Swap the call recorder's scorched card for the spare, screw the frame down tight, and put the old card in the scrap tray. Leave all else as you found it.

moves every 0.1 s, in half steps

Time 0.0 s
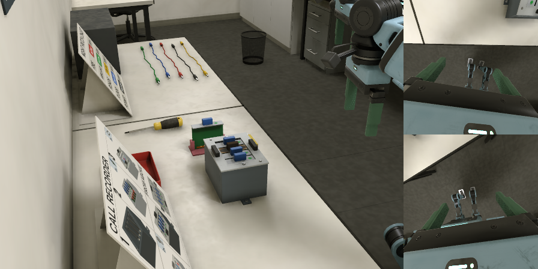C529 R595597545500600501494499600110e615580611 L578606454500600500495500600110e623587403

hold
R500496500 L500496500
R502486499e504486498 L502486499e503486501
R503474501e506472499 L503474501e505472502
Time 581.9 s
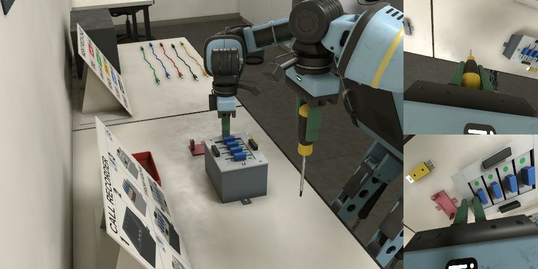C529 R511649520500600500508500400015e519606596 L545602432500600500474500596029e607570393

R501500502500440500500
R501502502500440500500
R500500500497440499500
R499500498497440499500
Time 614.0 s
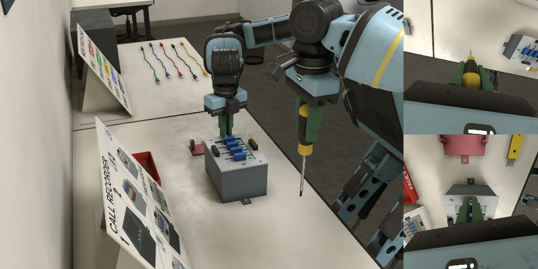C529 R510649520500600501587499550008e519602597 L545602432500600500474500596029e607570393

R500500500500518500500
R500502500500550500500
R500502500500572500500
R500500500500576500500
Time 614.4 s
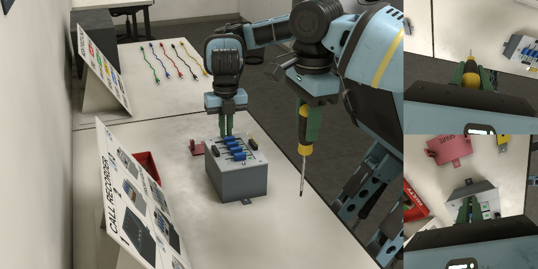C529 R511649520501600500599499512008e519603597 L545602432500600500474500596029e607570392

R500500500500578500500
R500500500500578500500
R500500500500578500500
R500500500500580500500
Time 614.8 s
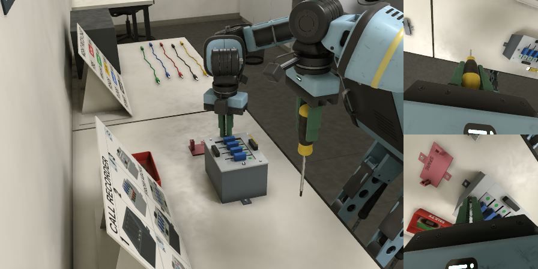C529 R511649521501600500592499461008e519605596 L545602432500600500474500596029e607570392

R500500500500578500500
R500500500500578500500
R500500500500578500500
R500500500500578500500
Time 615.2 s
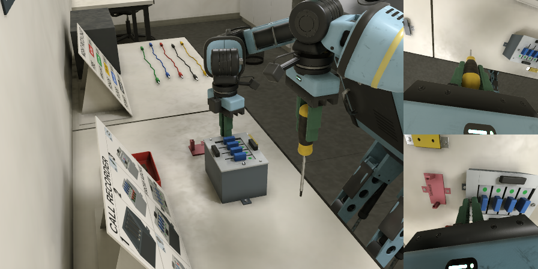C529 R511649521501600500554499416008e520608596 L545602432500600500474500596029e607570392

R500500500500578500500
R500500500500578500500
R500500500500578500500
R500500500500578500500
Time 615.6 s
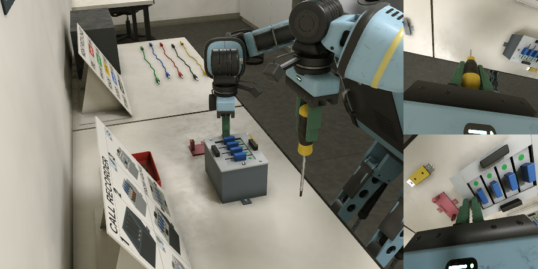C529 R511649521500600499489499401008e520611595 L545602432500600500474500596029e607570393

R500500500500576500500
R500500500500578500500
R500500500500578500500
R500500500500578500500
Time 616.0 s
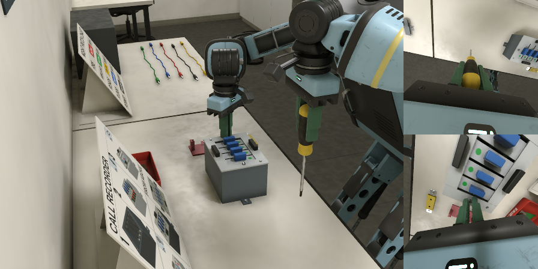C529 R511649520500600499435499424008e521613595 L545602432500600500474500596029e607570393

R500500500500576500500
R500500500500560500500
R500500500500528500500
hold
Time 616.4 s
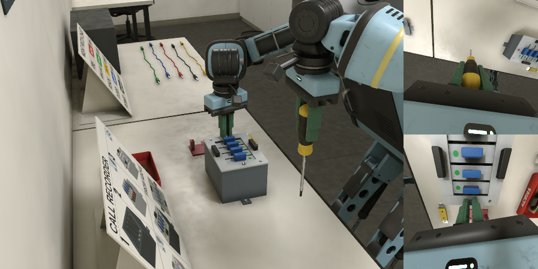C529 R511649520499600499413499450008e522616594 L545602432500600500474500596029e607570393

hold
R500500500500500500507
hold
hold
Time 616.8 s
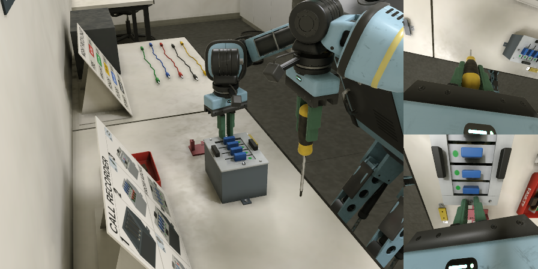C529 R511649520499600499413499451015e522616594 L545602432500600500474500596029e607570393

hold
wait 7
R500500500500486500500
R500500500500462500500
R500500500500444500500
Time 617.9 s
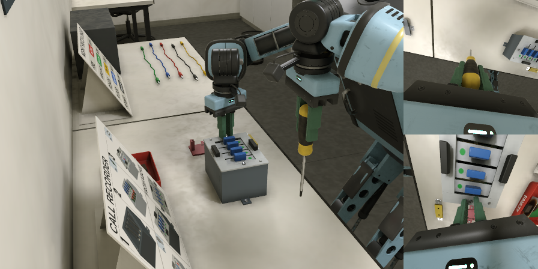C529 R511649520500600499424499435015e522615594 L545602432500600500474500596029e607570393

R500500500500440500500
R500500500500440500500
R500500500500440500500
R501500502500440500500
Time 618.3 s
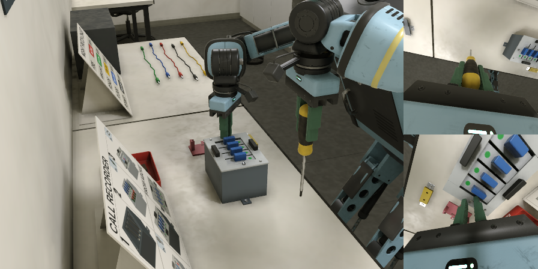C529 R511649520500600499456499410015e521613595 L545602432500600500474500596029e607570393

R499500503500440500500
R498500501500440500500
R500500500500440500500
R500500500500440500500
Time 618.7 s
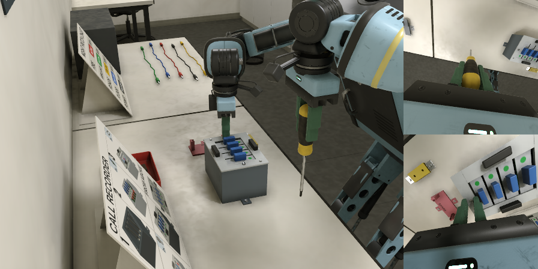C529 R511649521500600499501499400015e520610595 L545602432500600500474500596029e607570393

R500500500500440500500
R502500499499440498500
R502500499499440498500
R500500500498440501500
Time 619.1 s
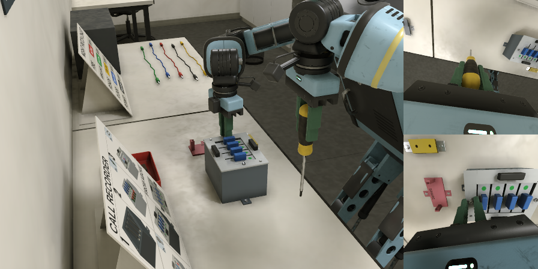C529 R511649521501600499551499414015e520608596 L545602432500600500474500596029e607570393

R500500500498440501500
R500500500500438500500
R500500500500438500500
R500498500500440500500
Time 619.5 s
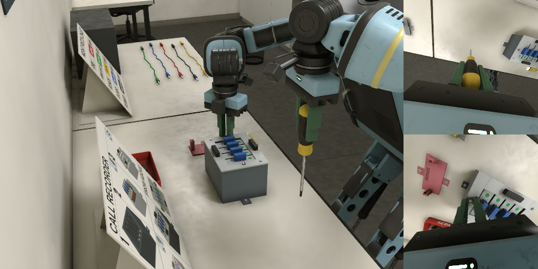C529 R511649521501600499581499441015e519607596 L545602432500600500474500596029e607570393

R500498500500440500500
R500500500500440500500
R500502500500440500500
R500500500500440500500
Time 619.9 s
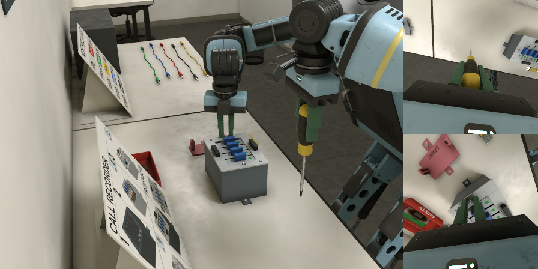C529 R511649520501600500599499489015e519605596 L545602432500600500474500596029e607570393

R500500500500440500500
R498500501500440500500
R498500501500438500500
R500500500500438500500
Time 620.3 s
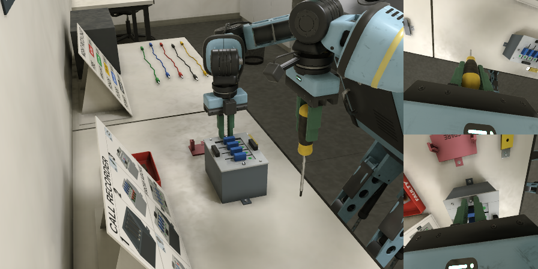C529 R510649520501600501593499536015e519603596 L545602432500600500474500596029e607570393

R500500500500454500500
R500500500500478500500
hold
hold
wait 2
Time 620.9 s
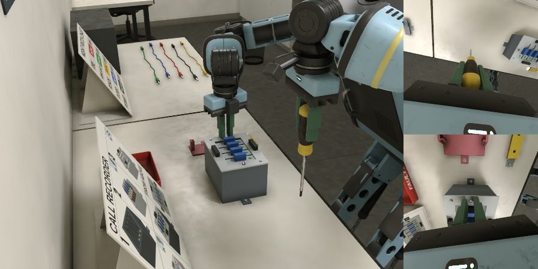C529 R510649520501600501587499550015e519603596 L545602432500600500474500596029e607570393

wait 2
R500500500500500500497
hold
R500500500500500500497
hold
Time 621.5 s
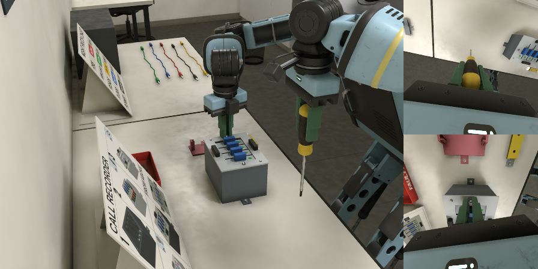C529 R511649520501600501587499550008e519603596 L545602432500600500474500596029e607570393

R500500500499500498497
hold
hold
hold
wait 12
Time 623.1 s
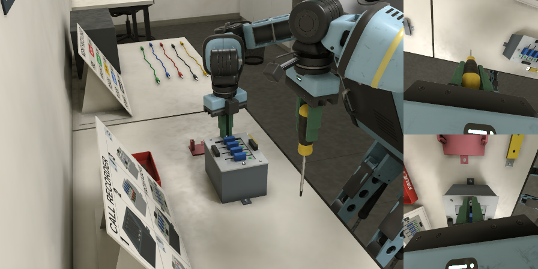C529 R511649520502600501587498550008e519603596 L545602432500600500474500596029e607570393

R500500500501518502500
R500500500501550502500
R500500500500572500500
R500500500500578500500
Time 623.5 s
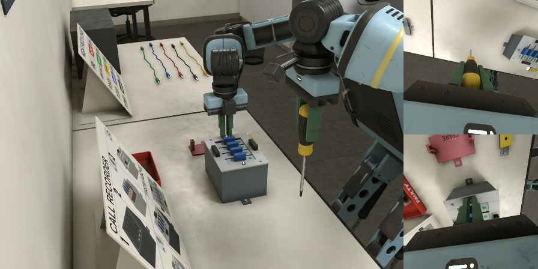C529 R511649520501600501596499526008e519604596 L545602432500600500474500596029e607570392

R500500500500578500500
R500500500500578500500
R500500500500578500500
R500500500500578500500
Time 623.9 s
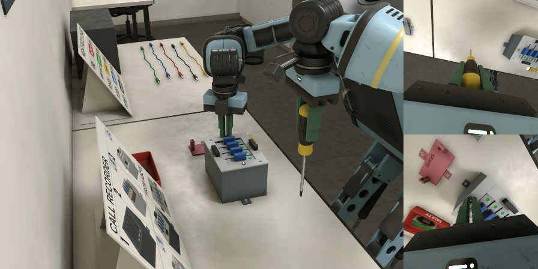C529 R511649521502600500592499460008e519606596 L545602432500600500474500596029e607570392

R500500500500576500500
R500500500500578500500
R500500500500578500500
R500500500500578500500
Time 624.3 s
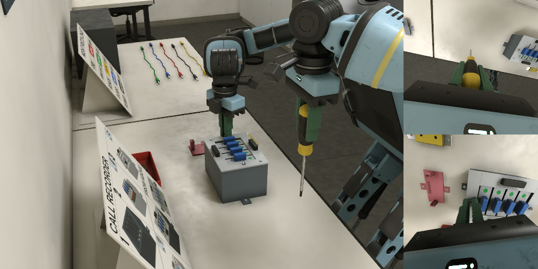C529 R511649521501600499554499416008e520608596 L545602432500600500474500596029e607570392

R500500500500578500500
R500500500500578500500
R500500500500578500500
R500500500500576500500
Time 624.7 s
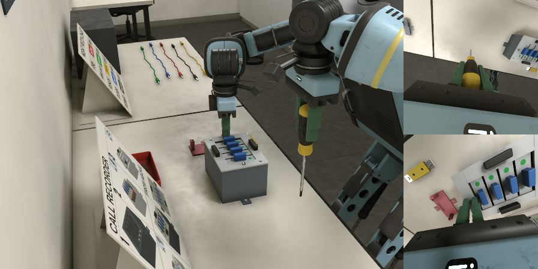C529 R511649521501600498497498400008e521611596 L545602432500600500474500596029e607570392

R500500500502578499500
R500500500502578499500
R500500500500578500500
R500500500500578500500
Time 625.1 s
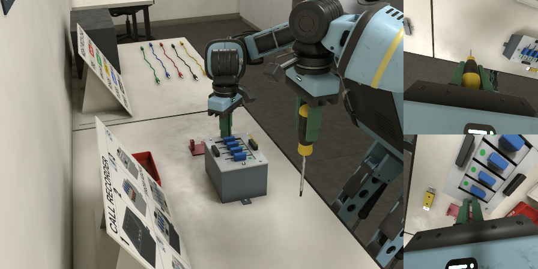C529 R511649521500600499441499419008e522614595 L545602432500600500474500596029e607570393

R500500500500578500500
R500500500500560500500
R500500500500528500500
hold
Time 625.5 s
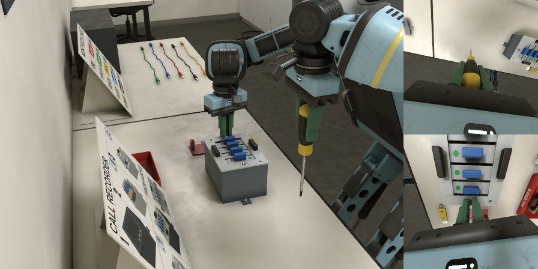C529 R511649520500600499413499450008e522616594 L545602432500600500474500596029e607570393

hold
R500500500500500500507e503506497
hold
hold
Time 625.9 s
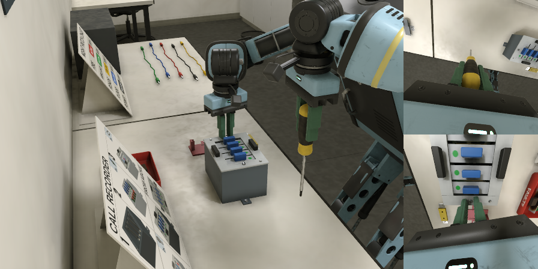C529 R511649520499600499413499451015e523617594 L545601432500600500474500596029e607570393

hold
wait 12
R500500500500500500497
hold
R500500500500500500497
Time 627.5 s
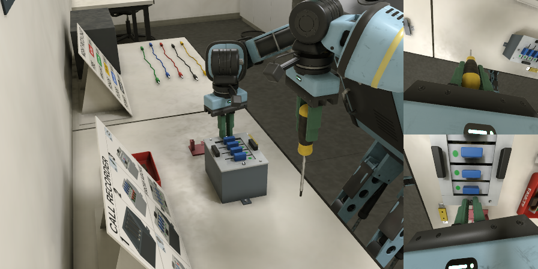C529 R511649520499600499413499451012e523617594 L545602432500600500474500596029e607570392

R500500500500500500497
hold
R500500500500500500497
hold
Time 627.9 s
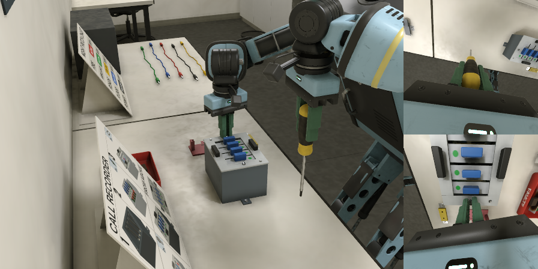C529 R511649520500600499413499451008e523617594 L545602432500600500474500596029e607570392

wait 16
R500500500500500500507
hold
hold
hold
hold
hold
hold
hold
hold
hold
hold
hold
hold
hold
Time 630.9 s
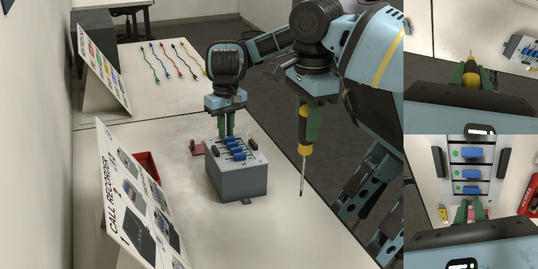C529 R511649520500600499413499451015e523617594 L545602432500600500474500596029e607570392

R500500500500488500500
R500500500500464500500
R500500500500446500500
R500500500500440500500
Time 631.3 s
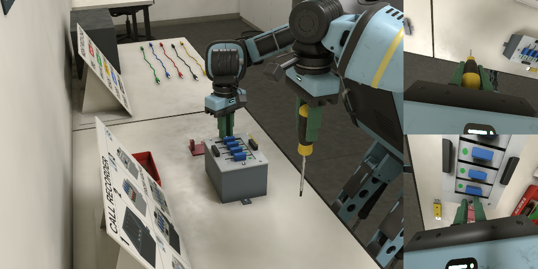C529 R511649520500600499427499432015e522616594 L545602432500600500474500596029e607570392

R500500500500440500500
R500500500500440500500
R501500502500440500500
R499500503500440500500
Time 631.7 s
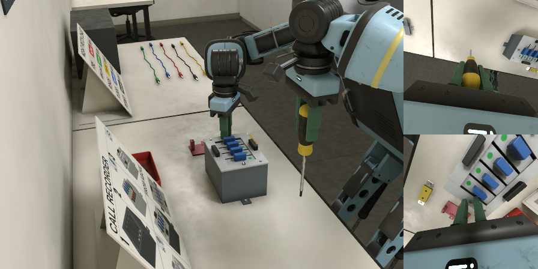C529 R511649521500600499466499406015e521613595 L545602432500600500474500596029e607570392

R500500500500440500500
R500498500498440501500
R500500500498440501500
R500500500501440502500
